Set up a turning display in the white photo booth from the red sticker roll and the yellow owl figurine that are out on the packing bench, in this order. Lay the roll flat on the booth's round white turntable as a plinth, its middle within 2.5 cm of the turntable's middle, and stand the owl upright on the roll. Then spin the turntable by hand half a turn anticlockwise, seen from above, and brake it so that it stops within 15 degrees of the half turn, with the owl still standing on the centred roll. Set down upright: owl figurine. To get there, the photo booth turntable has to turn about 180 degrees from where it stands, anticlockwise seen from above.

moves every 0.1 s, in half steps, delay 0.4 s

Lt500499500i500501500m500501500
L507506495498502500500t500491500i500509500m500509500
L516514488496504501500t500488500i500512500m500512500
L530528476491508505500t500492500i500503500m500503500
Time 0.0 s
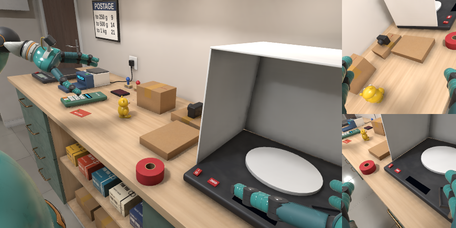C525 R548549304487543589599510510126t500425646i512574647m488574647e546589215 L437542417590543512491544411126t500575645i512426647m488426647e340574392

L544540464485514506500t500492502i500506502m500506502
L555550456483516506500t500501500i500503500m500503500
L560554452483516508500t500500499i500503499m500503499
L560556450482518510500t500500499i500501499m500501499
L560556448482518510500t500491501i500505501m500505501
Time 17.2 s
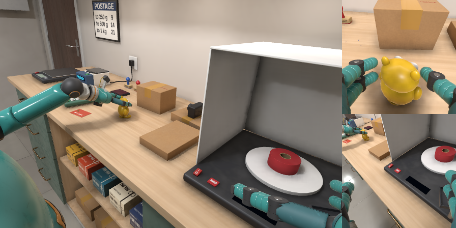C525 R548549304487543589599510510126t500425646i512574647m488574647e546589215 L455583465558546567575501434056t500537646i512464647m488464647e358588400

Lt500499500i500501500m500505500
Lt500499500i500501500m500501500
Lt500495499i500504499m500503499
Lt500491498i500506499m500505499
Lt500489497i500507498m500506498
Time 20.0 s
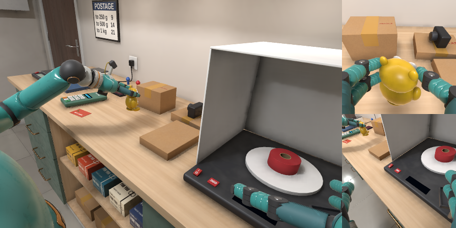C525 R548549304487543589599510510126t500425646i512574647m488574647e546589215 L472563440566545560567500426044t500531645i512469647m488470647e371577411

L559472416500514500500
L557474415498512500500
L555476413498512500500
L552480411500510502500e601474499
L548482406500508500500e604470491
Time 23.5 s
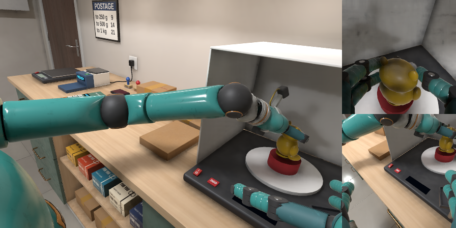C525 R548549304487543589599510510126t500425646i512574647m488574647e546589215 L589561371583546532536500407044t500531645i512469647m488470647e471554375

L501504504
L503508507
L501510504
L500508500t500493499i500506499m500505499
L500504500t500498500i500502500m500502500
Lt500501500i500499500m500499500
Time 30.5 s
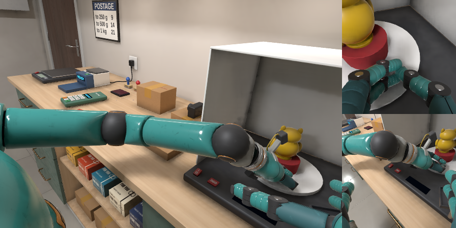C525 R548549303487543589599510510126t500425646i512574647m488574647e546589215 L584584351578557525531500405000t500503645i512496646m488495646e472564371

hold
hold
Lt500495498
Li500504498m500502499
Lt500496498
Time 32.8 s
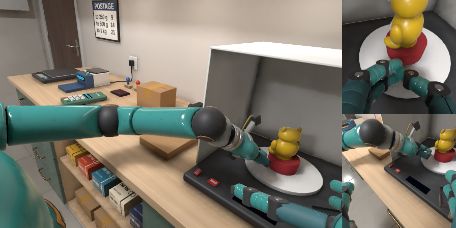C525 R548549304487543589599510510126t500425646i512574647m488574647e546589215 L569580371574557536544500410000t500503645i512496646m488495646e463566386

L501506482500502502500
L502506470500504502500
L508506461500506500500
L515506454500508500500
L521506451500508502500t500495497e520494475
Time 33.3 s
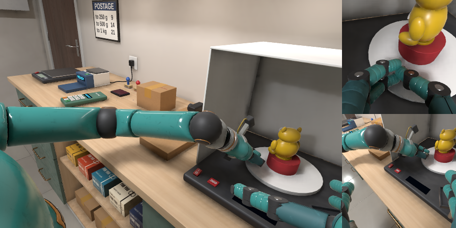C525 R548549304487543589599510510126t500425646i512574647m488574647e546589215 L569584371574557536544500410000t500503645i512496646m488495646e462568385

L529506452500508502500m500502499e523490469
L535506457500508500500i500505498e523490465
L538506463498508500500t500493497i500506498m500503499
L541506470498508500500i500506497
L536506477500508502500
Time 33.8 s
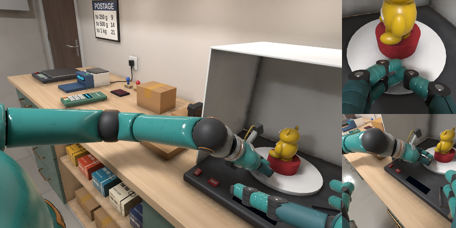C525 R548549303487543589599510510126t500425646i512574647m488574647e546589215 L573584358576557531537500407000t500503645i512496646m488496645e467567379

L529506484500506502500t500495497m500503499
L520506491i500505498
L509506495t500494497i500506498
Lm500504498
Li500506497
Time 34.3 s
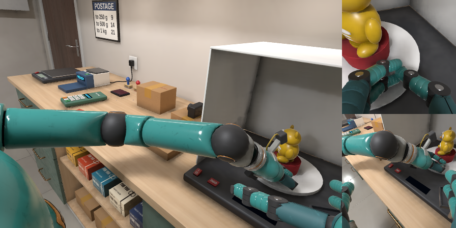C525 R548549303487543589599510510126t500425646i512574647m488574647e546589215 L582584351578557526531501405000t500503645i512496646m488495645e472565370

Li500506497
Lm500504499
hold
L500494498
L498478498
L484458496i500505498m500503499
L461444492500500498500e489480531
L439440489501498496500t500500499i500500499m500498500e484482542
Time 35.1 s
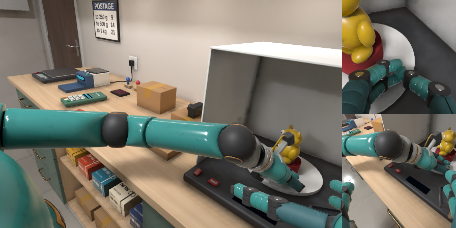C525 R548549303487543589599510510126t500425646i512574647m488574647e546589215 L584584351578558525531500405000t500503644i512497646m488496645e473564369

L425440489502496498500t500518502i500483502m500482502e480484541
L417440486502496498500t500535502i500467501m500469502e480486538
L415440485500496498500m500466501e483484532
L415442485500496498500t500525499i500474499m500476499e486482526
L419440486502496498500e489476521
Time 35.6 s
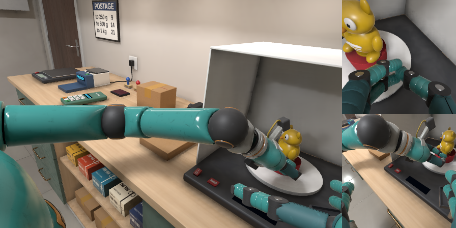C525 R548549304487543589599510510126t500425646i512574647m488574647e546589215 L574571348579556526532500405000t500504644i512496646m488494646e470560377

L433452488502496498500t500507499e492478515
L453466493
L472482496500498500500
hold
hold
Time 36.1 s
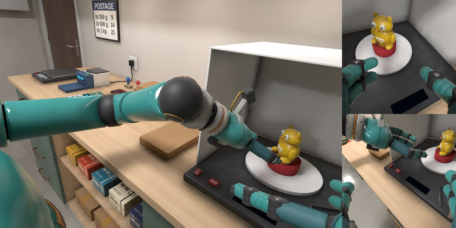C525 R548549303487543589599510510126t500425646i512574647m488574647e546589215 L550554345579553530535500406068t500543646i512458647m488458647e466555384

hold
L500500500
hold
hold
hold
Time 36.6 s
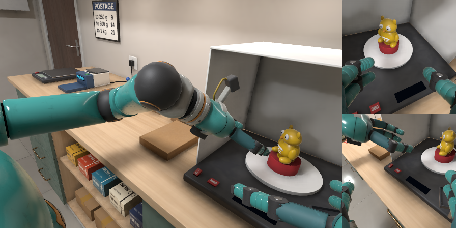C525 R548549304487543589599510510126t500425646i512574647m488574647e546589215 L547552344579553530536500407070t500544646i512457647m488457647e466554384

hold
hold
hold
hold
hold
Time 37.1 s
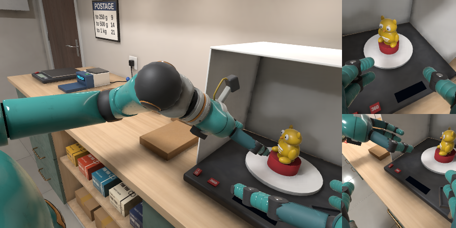C525 R548549303487543589599510510126t500425646i512574647m488574647e546589215 L547552344579553530536500407070t500544646i512457647m488457647e466554384

hold
hold
hold
hold
hold
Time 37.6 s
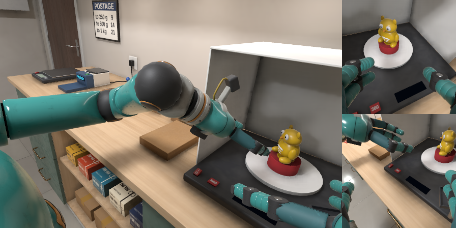C525 R548549304487543589599510510126t500425646i512574647m488574647e546589215 L547552344579553530536500407070t500544646i512457647m488457647e466554384

done
